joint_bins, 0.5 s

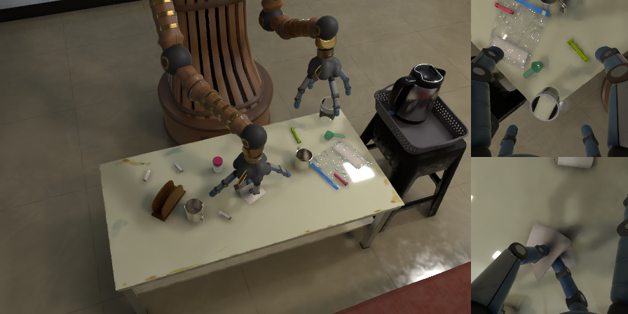R joints 2 34 -32 59 17 -89 -155, 743 -71 26, 0 0 -100, -100 1 0, 7, tips 0 -13 179, 146 0 158, 0 13 179, -146 0 157. L joints 6 -5 2 127 0 -108 83, 520 300 165, 24 3 -97, 0 -100 -3, 195, tips 0 110 179, 110 0 179, 0 -110 179, -110 0 179. Torso joints 140. Camera 1488 -378 1240, -58 19 -79, 30 95 1

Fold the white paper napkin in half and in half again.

125 127 135 130 124 125 126 0 128 134 128 128 128 128 128 122 129 128 128 128 128 128 128 128 128 128 128 255 128 128 128 128 128 128 128 128 128 128 128 128 128
